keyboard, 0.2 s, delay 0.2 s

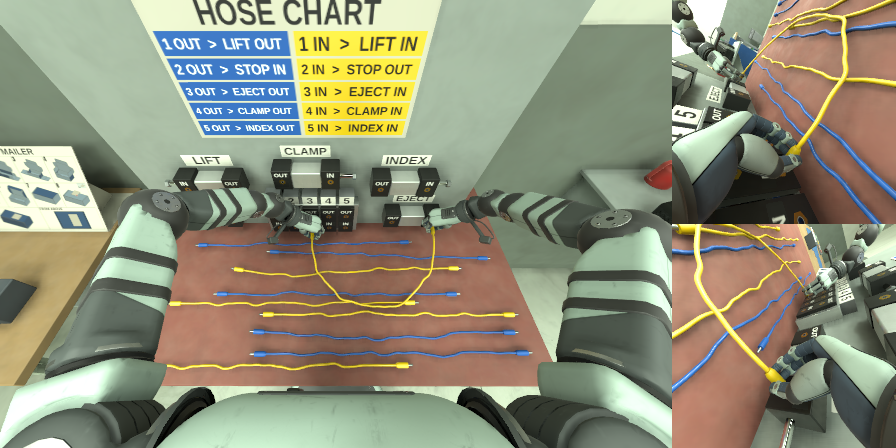R 312 650 442, 2 97 22, -99 0 11, 8, tips 7 27 104, 19 47 105, 3 48 105, -9 36 47. L -78 680 437, 1 98 18, -100 0 3, 8, tips 13 -27 105, 20 -47 106, 6 -48 105, -8 -36 47. Base. Head 0 54. Camera 1546, 0 81 58, 100 0 0

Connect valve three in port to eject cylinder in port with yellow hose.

R> w1 x8 L> w1 x8
